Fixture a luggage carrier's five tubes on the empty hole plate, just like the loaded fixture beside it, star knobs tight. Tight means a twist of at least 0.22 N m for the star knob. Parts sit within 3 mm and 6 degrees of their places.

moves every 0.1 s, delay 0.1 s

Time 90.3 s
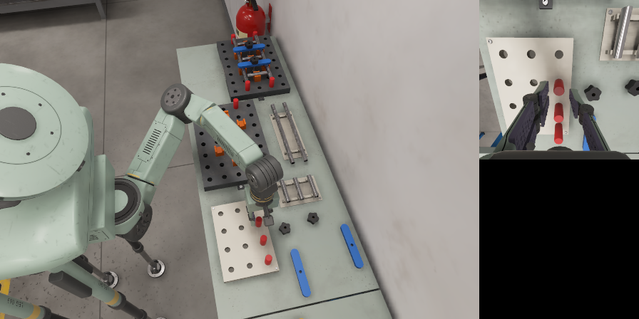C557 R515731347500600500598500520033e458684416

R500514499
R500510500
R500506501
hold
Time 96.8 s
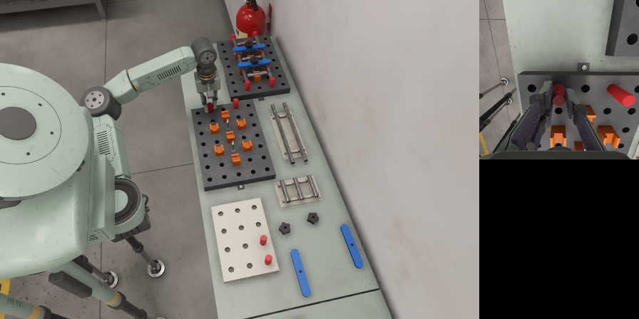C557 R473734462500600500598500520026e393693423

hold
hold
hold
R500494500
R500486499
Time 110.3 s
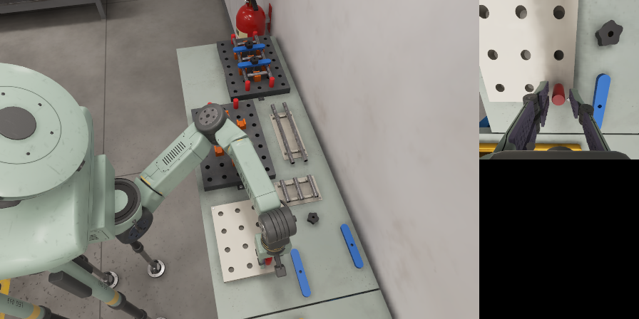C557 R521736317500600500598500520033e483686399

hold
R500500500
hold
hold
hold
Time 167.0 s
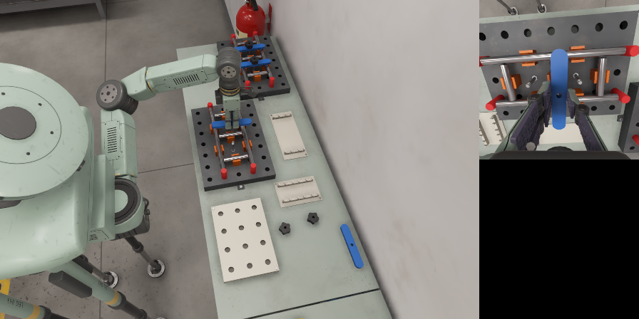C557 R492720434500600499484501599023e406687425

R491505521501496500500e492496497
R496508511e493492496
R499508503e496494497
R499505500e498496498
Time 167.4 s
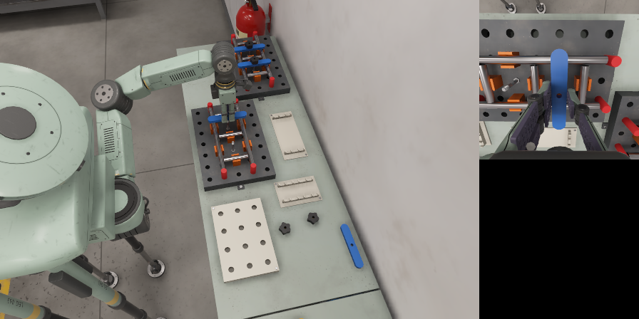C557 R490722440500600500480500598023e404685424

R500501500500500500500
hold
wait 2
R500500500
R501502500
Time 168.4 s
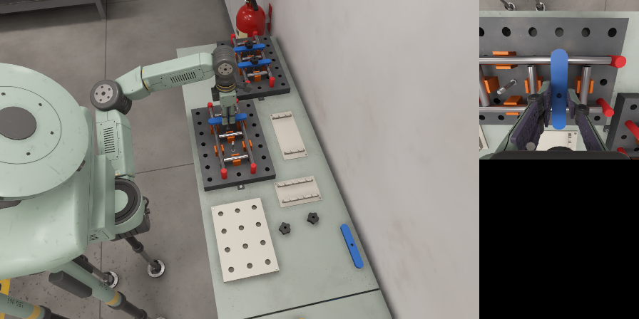C557 R490726440500600500480500598023e403686424

R500505500
R500505500
R500504500
R500504500
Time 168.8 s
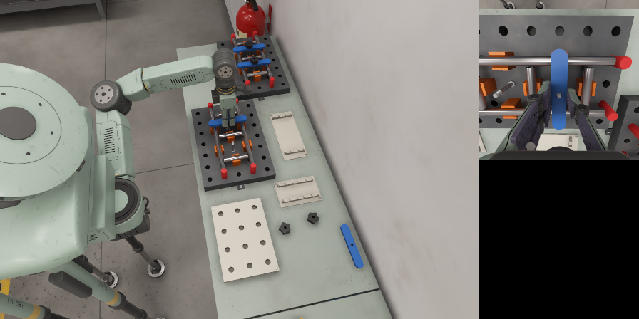C557 R490728440500600500480500598023e403687424

R499503500
hold
hold
hold
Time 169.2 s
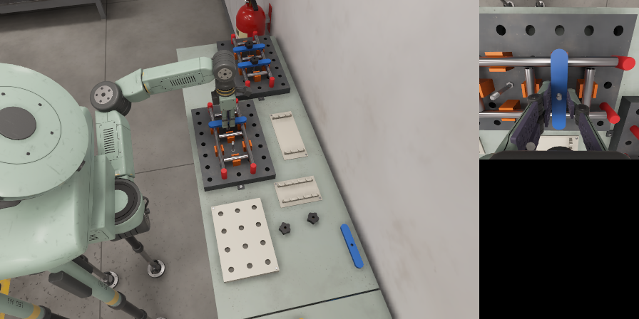C557 R490729440500600500480500598023e402687424

R500500500500500500512
hold
hold
hold
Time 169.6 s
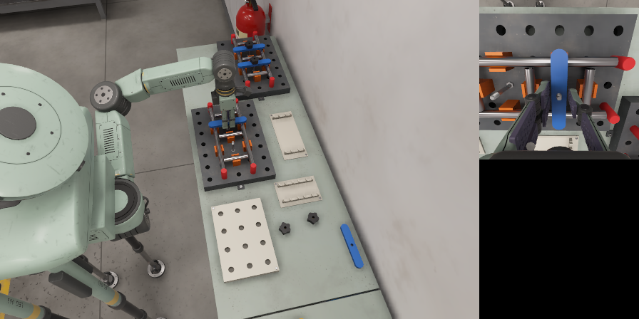C557 R490729440501600500480500598033e402687424

hold
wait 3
R500494500
R500487500
R502484497
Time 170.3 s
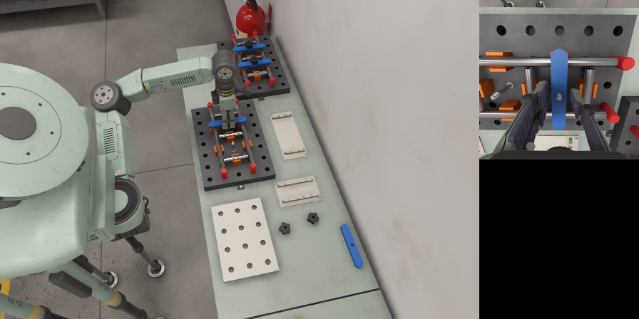C557 R490728440500600500480500598036e402687424

R507484493500499500500
R516488483500495500500
R525493472500491500494
R532496463500487500500
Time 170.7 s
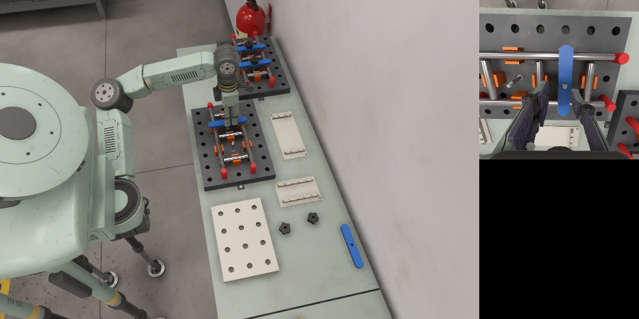C557 R493722436501600500477500597036e406683423

R535499460500483499500e531496502
R536500458499482499500e535502503
R536501459499482499500e535497499
R536502459500482499500e535491495
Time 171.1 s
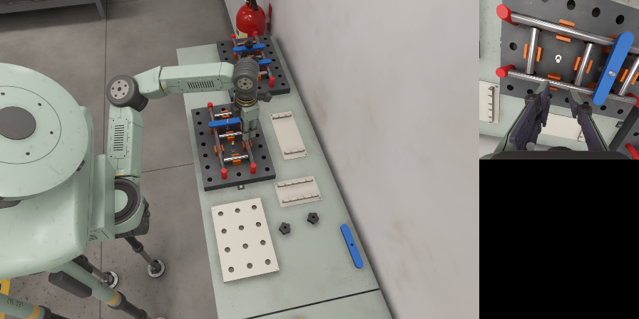C557 R510721417501600500452500588030e423680423

R537502458500482499500e537492493
R536503459499483499500e540503496
R537504459499482498500e542504494
R537504458500482498500e541497488
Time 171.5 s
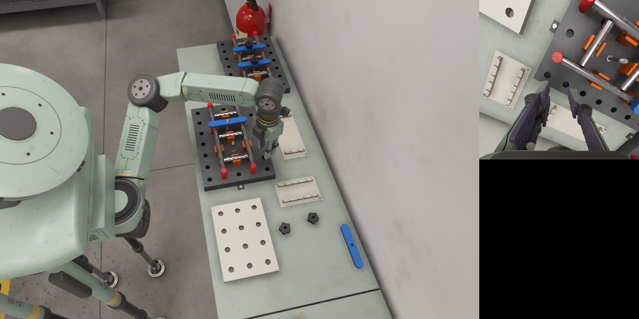C557 R526722398502600500430501572030e441678420

R536504459500482499500e541502487
R536504459499482499500e544508486
R537506459499482499500e543504482
R537506459499482498500e541498477
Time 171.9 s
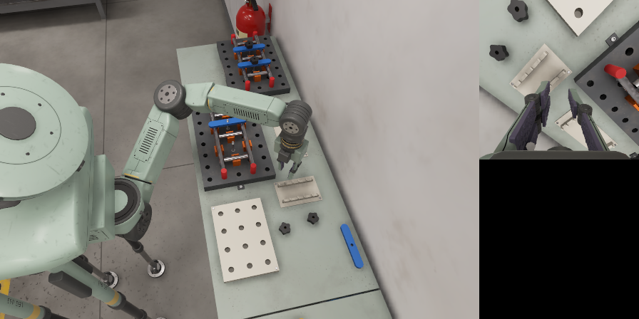C557 R542724380503600501413502550030e461679413

R535506459500482498500e537497475
R536507458499482498500e539501472
R537507459499483498500e541512472
R537508459499482498500e540514470
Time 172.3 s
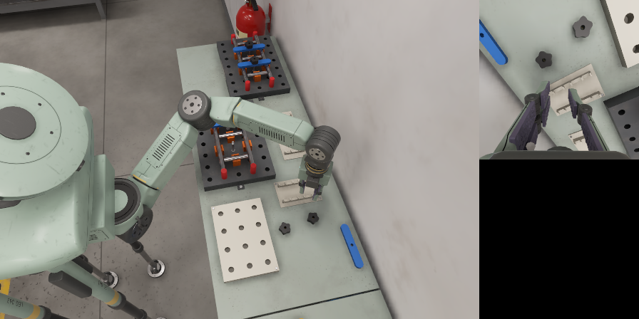C557 R558727361504600501403504525030e478681400

R535510460499482499500e536508466
R536511460499482499500e533506462
R535512462500483498500e530508461
R531513465500485498500
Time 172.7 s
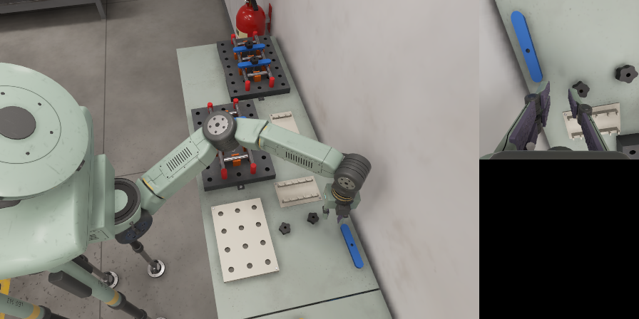C557 R572730346504600501400504501030e491684388

R526514471499488498500
R521515479500491498500
R514514487500495498500
R507514493
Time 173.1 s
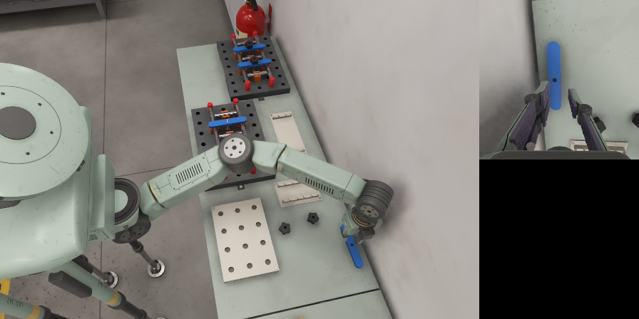C557 R584737331506600502402506481030e501689372

R502511499
R500506500
R500502500
hold
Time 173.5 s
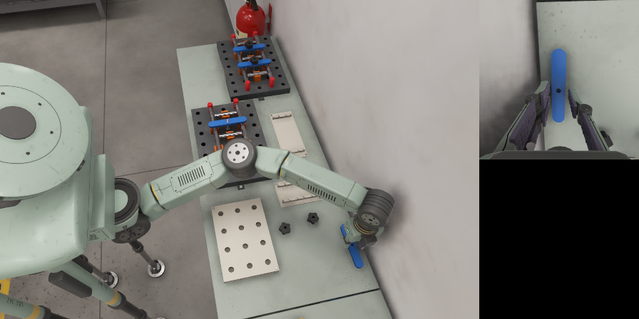C557 R585741330507600501402507480030e501690372

hold
R501503501
R501507501
R501509501
R501508501
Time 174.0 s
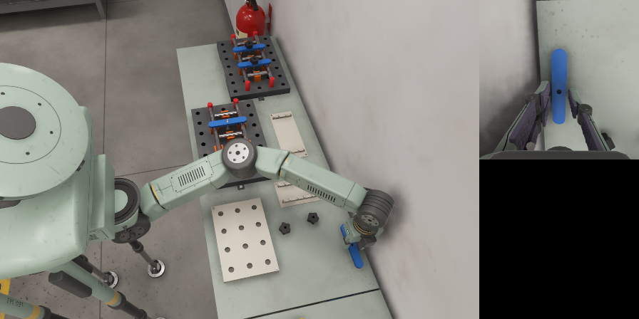C557 R585743330507600501402507480030e502691372

R501505500
R500503500
R500501500
hold
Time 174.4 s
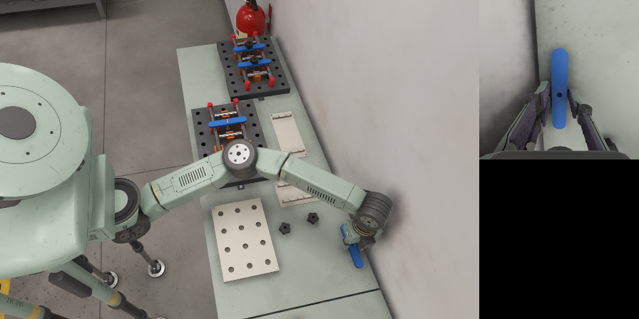C557 R586745331507600501402507480030e502692373

R500500500500500500470
hold
hold
hold
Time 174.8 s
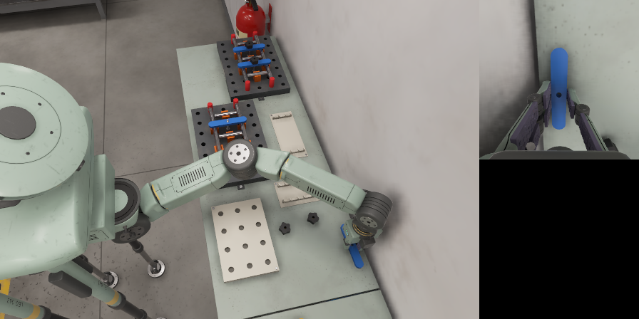C557 R586745331507600501402507480024e502692373

hold
hold
hold
hold
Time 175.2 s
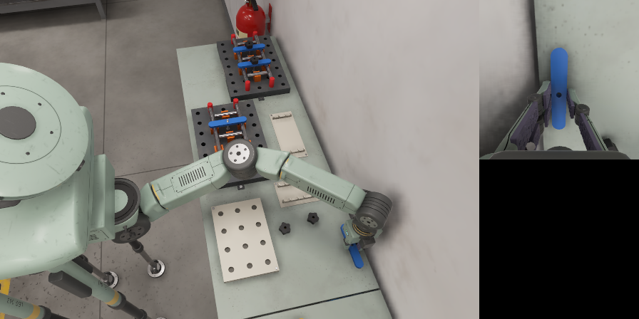C557 R586745331507600501402507480024e502692373

R500494500
R499486501
R493476506500504500500
R486469513500508501500
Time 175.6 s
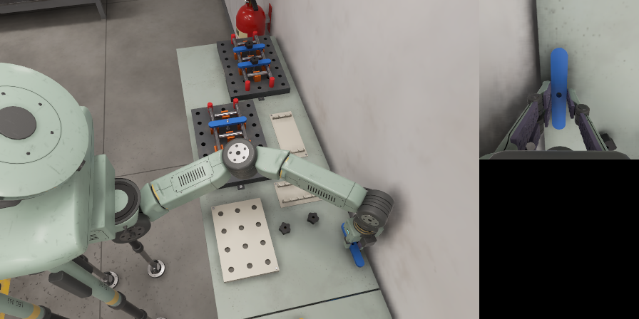C557 R585742331507600501402507481024e502691372

R478469521500512501500
R471473527500516501500
R467478531500518501500
R465482533500518501500
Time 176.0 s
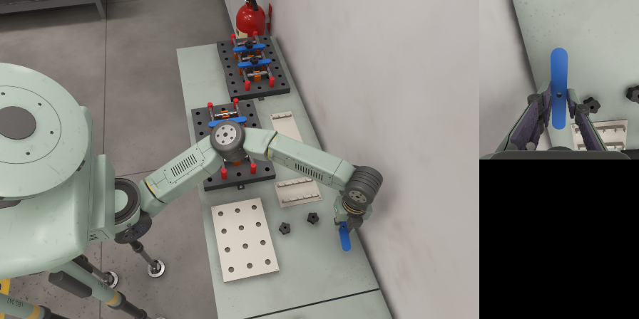C557 R575729341507600500400507501024e494684382

R464484533500519501500
R464486533500519501500
R463488534500518502500
R463489534500518502500
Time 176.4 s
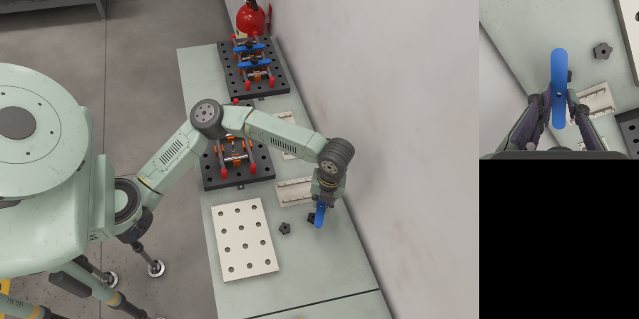C557 R559723356506600499405506529024e480681399

R463490534500518501500
R463491534500518501500
R463492535500519501500
R463493534500519501500e465511523
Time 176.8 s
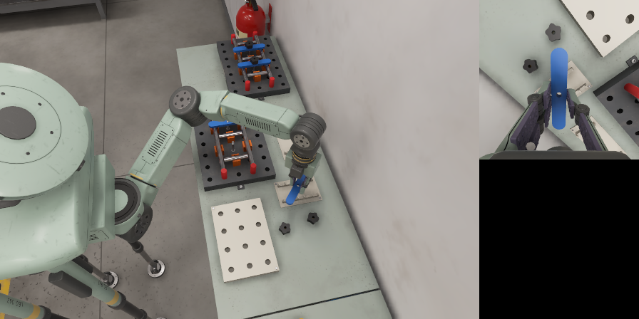C557 R543719371505600498416505554024e464681411

R463494535499519501500
R463495535499518501500
R462496535500518500500e458504515
R462497535500519500500e455498511
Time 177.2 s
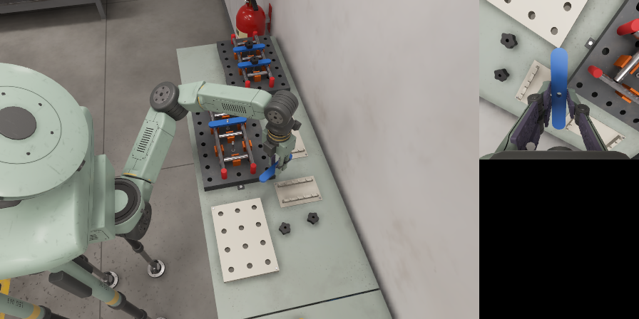C557 R527717386504600496434506575024e448686421

R463497534500518500500e458501509
R464498534499518501500e457499506
R463501535499518500500e457501504
R463502534500518500500e456497500
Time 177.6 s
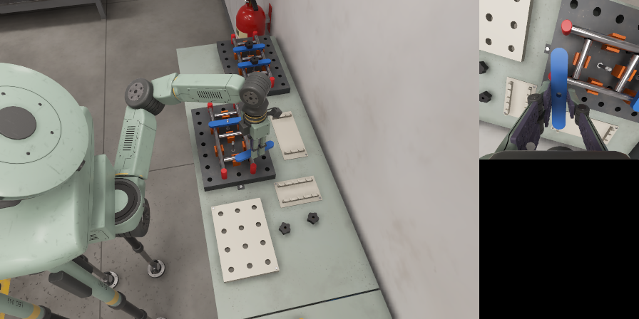C557 R508716403503600494461507592024e424686426

R468504529500516500500e463500499
R474505524500512500500e471500498
R481508519500508500500e476497496
R487510513500504500500e483499497
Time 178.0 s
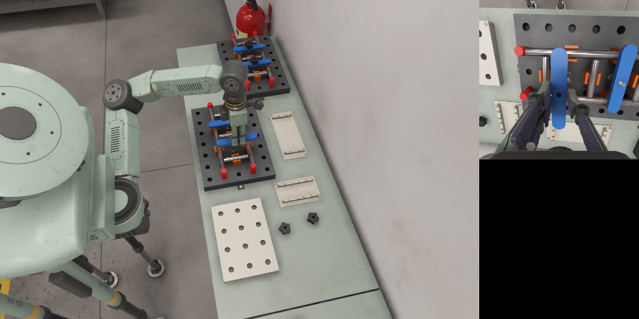C557 R497719413502600493478507597024e412686425

R492511507e491503500
R498510502e497506502
R500506500e500503501
hold
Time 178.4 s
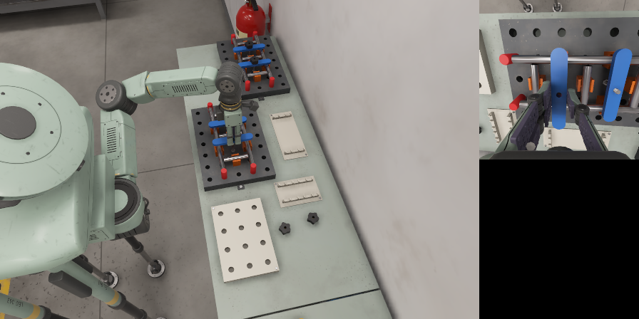C557 R495723416502600493480507598024e407687425

hold
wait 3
R500500500
R500502500
R499504500
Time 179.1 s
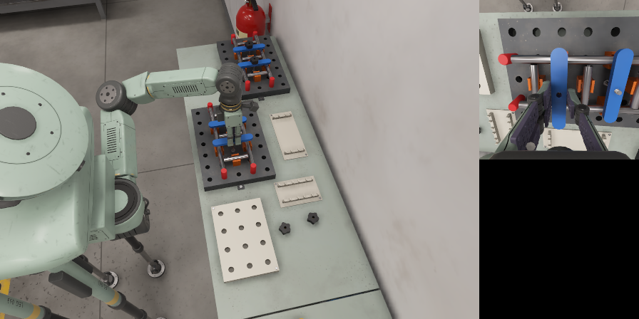C557 R495724416502600493480507598024e407688425

R499505500
R500505500
R500505500
R500504500
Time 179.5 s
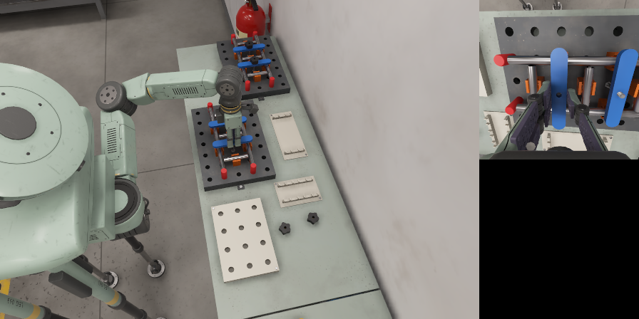C557 R495726416502600493480507598024e406689425

R500504500
R500505500
R500505500
hold
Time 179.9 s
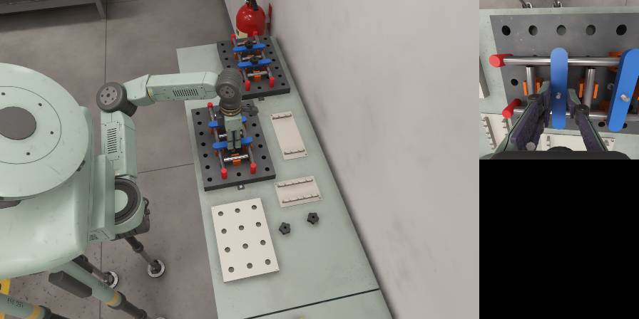C557 R495729416502600493480507598024e406690426

hold
R500500500
hold
R500500500500500500512
hold
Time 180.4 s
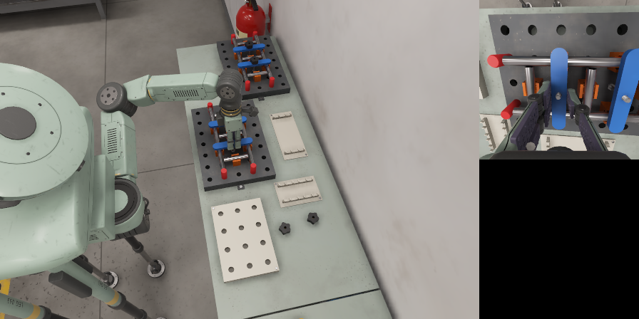C557 R495729416502600493480507598024e406690426

hold
hold
hold
hold
R500494500
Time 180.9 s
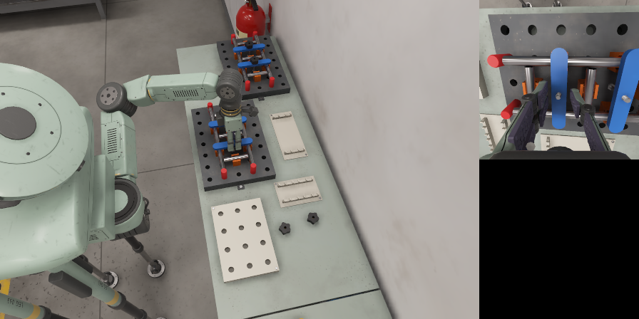C557 R495729416502600493480507598036e406690426

R501488498
R504481493
R509477485500499501514
R516481472500497501500
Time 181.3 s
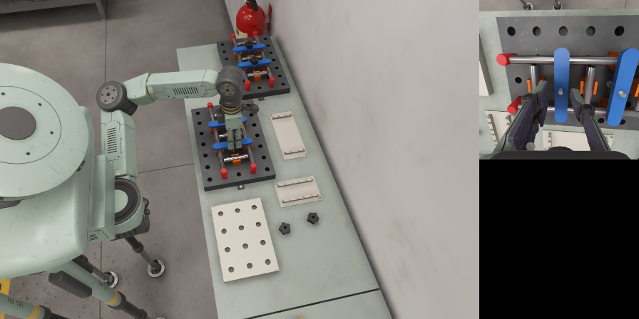C557 R496723414502600493480507598036e409685425

R522487461501496501500
R525494456501495500500
R526499454501495500500
R526503454501495501500e540498498
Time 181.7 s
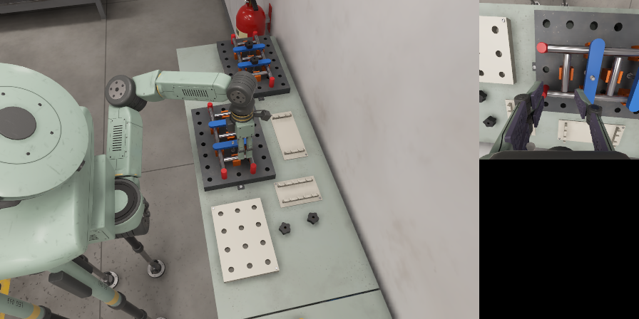C557 R506718397501600495473505596050e422677422

R526505454501496500500e543503498
R526508455501496500500
R526509455501495500500e543499491
R525511456501495500500e545508492
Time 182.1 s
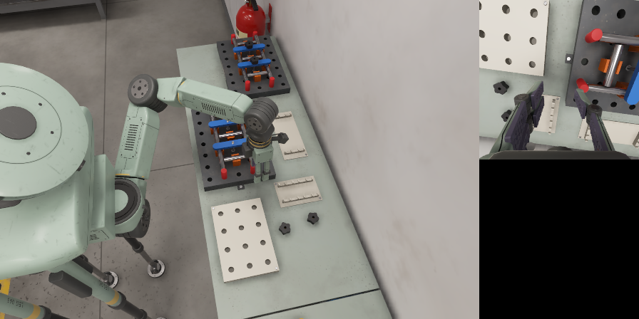C557 R517721376500600498467502594050e441677419

R526514456500496500500
R525515457500496500500e544507485
R524517457501495500500e545512484
R521519463501496499500e538511484
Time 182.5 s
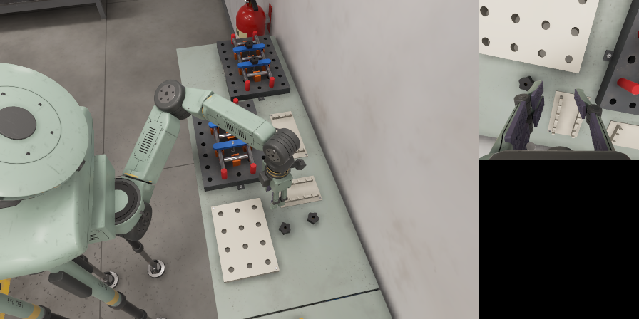C557 R527726359499600499461501592050e456679415

R517519470501497499500
R512518479500498499500
R508517487
R504515494500499500500
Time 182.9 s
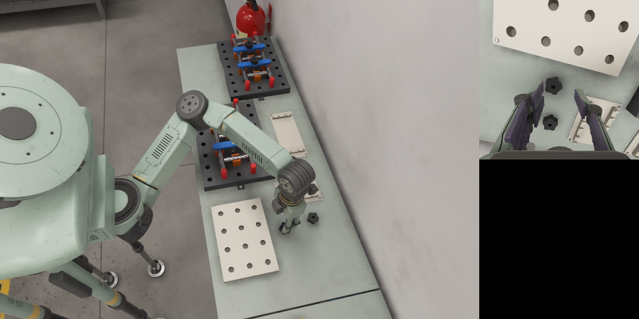C557 R535735345500600500456500590050e471683408

R501512498
hold
R500502501
hold
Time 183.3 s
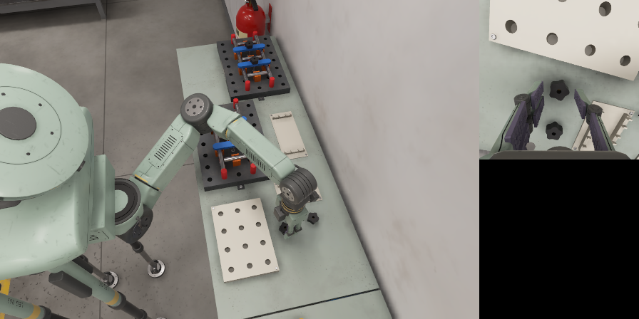C557 R535739344499600500456499590050e472684408

hold
R500504500
R500509500
R500511500
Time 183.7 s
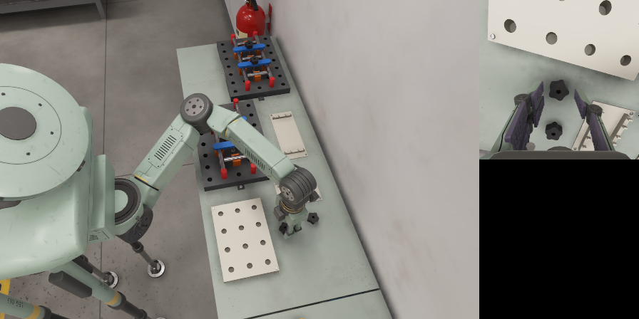C557 R535740344500600500456500590050e472685408

R500510500
R500506500
R500503500
R500502500
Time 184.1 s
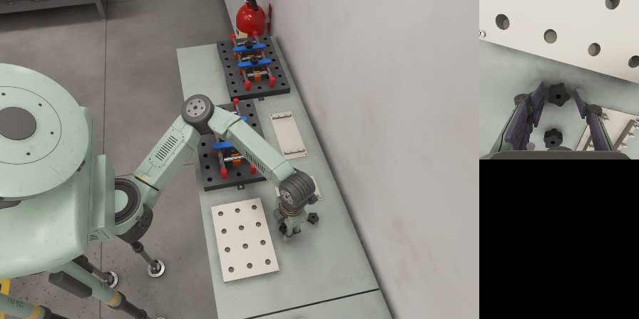C557 R535744344500600500456500590050e472687408

hold
hold
R500500500500500500460
R500500500500500500460
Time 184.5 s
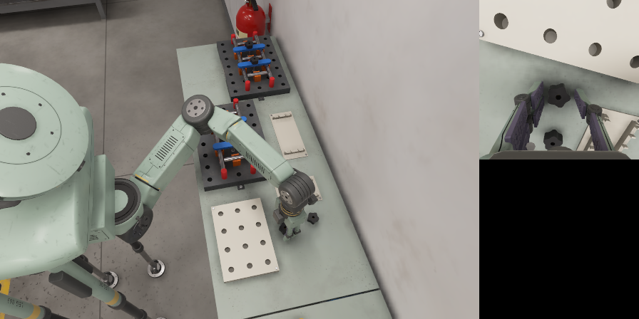C557 R535744344500600500456500590050e472687408

R500500500500500500460
R500500500500500500460
R500500500500500500464
hold
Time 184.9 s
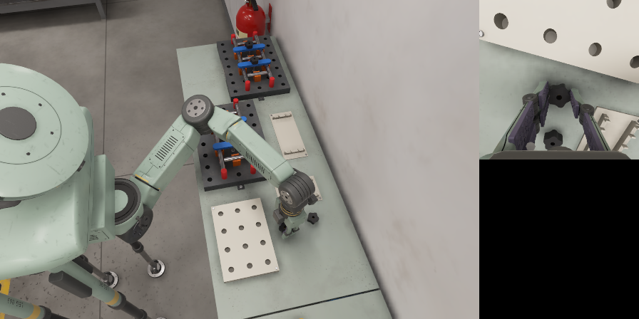C557 R535744344500600500456500590034e472687408

hold
hold
hold
hold
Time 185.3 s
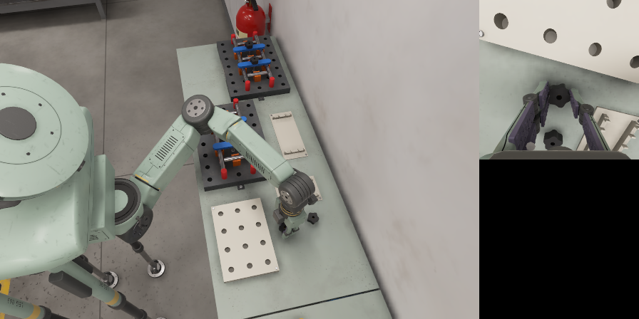C557 R535744344500600500456500590033e472687408

R500494500
R500487502500499500500
R496479509500494500500
R491474518500487500500
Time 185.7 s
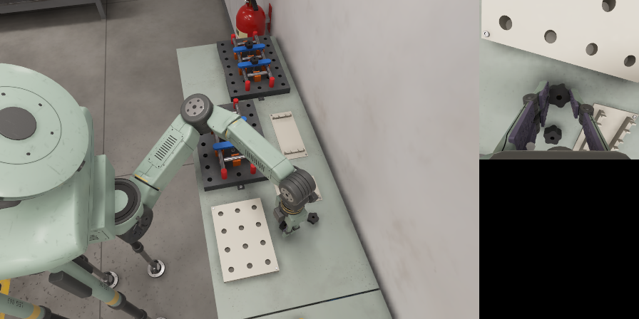C557 R535739346500600500452500588033e470684409

R486474530500478500500
R481477538500472500500e466495518
R478480544500468500500e464504521
R479484545500468501500e462500517
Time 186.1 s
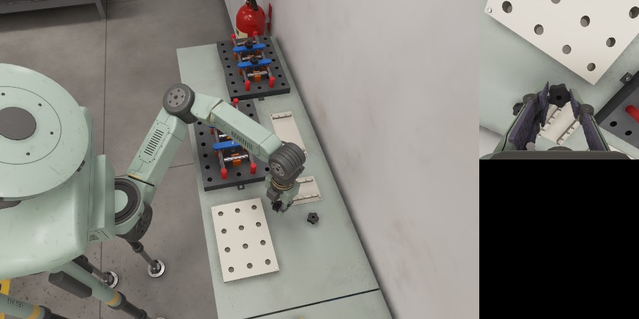C557 R527729361501600500422501562033e456681416

R479487545500468501500
R478488546500468501500
R477489546500468501500
R477490547500468501500
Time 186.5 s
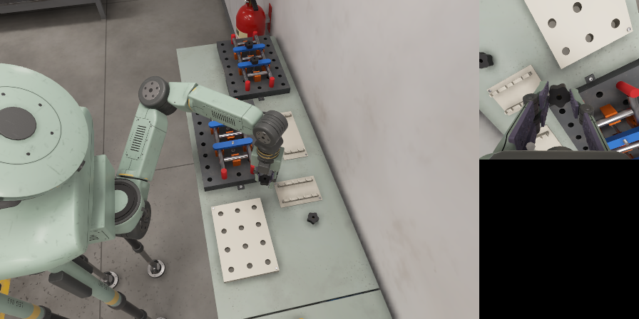C557 R517723382500600500402500517033e437678420

R478491546500468500500e463497504
R478492546501469500500e470509507
R478494546501469501500e471508505
R478495546500469501500e471500500
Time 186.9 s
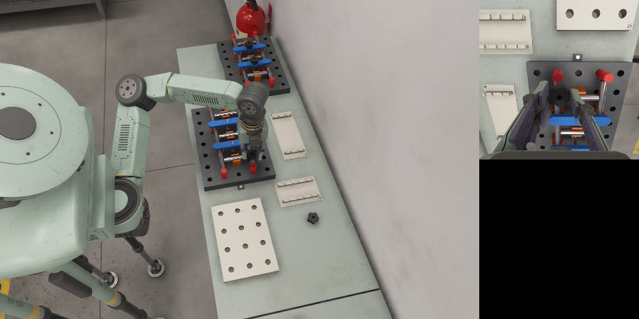C557 R508720402500600500405500469033e422679423

R477495547500468501500e472502500
R477496547500468500500e475503500
R478498547501468500500e476501498
R478499545501470501500e480497496
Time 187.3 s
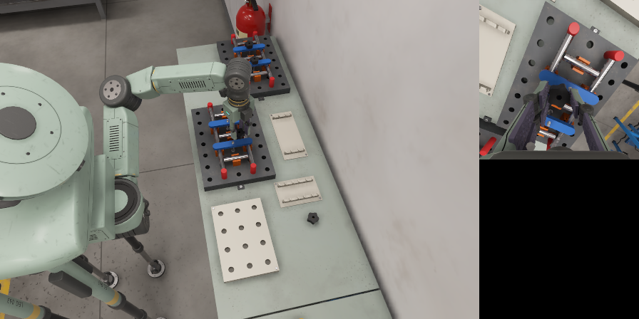C557 R499718420501600499426500432033e412680423

R481500539500474501500
R485502532500480500500e489503499
R489505524501487500500e491502499
R491506518501493500500e493500499
